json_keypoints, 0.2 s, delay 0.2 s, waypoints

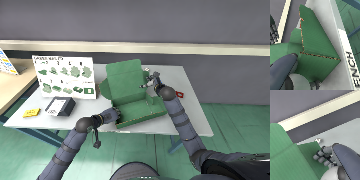R 590 -159 162, 56 62 -55, 74 -67 0, 76, tips 15 2 124, 21 93 125, 4 94 125, -13 93 122, -27 90 109. L 452 71 22, 51 2 -86, -20 98 -9, 4, tips 16 -49 122, 21 -67 125, 4 -70 124, -13 -72 122, -27 -75 109. Base. Head -10 48. Camera 126 -13 622, 66 -12 -74, -17 -98 0
{"right": {"points": [522.8, -232.7, 228.6, 554.6, -126.4, 162.3, 625.8, -191.3, 162.3], "thumb": [15.0, 2.2, 124.3], "index": [21.2, 92.8, 125.3], "middle": [4.1, 94.3, 125.3], "ring": [-12.7, 92.9, 121.8], "little": [-27.2, 90.4, 108.8]}, "left": {"points": [390.6, 68.2, 124.6, 449.6, 83.0, 20.4, 454.4, 59.4, 22.6], "thumb": [15.7, -49.5, 122.3], "index": [21.1, -67.2, 124.5], "middle": [3.9, -70.0, 124.2], "ring": [-12.6, -71.9, 121.6], "little": [-27.4, -75.3, 109.4]}, "base": [0.0, 0.0, 0.000], "head": [-0.174, 0.839]}

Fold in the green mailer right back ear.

{"right": {"points": [466.1, -274.1, 218.7, 500.6, -180.5, 145.8, 547.0, -216.6, 145.1], "thumb": [15.0, 21.3, 124.3], "index": [21.1, 72.3, 125.3], "middle": [4.2, 74.3, 125.3], "ring": [-12.7, 73.6, 121.8], "little": [-27.9, 73.0, 108.8]}, "left": {"points": [386.0, 66.9, 107.4, 449.2, 82.3, 6.1, 453.0, 62.8, 7.5], "thumb": [19.2, -77.6, 105.5], "index": [20.0, -52.2, 120.4], "middle": [4.1, -64.4, 122.5], "ring": [-12.3, -68.0, 120.9], "little": [-27.4, -75.1, 109.4]}, "base": [0.0, 0.0, -0.001], "head": [-0.159, 0.833]}
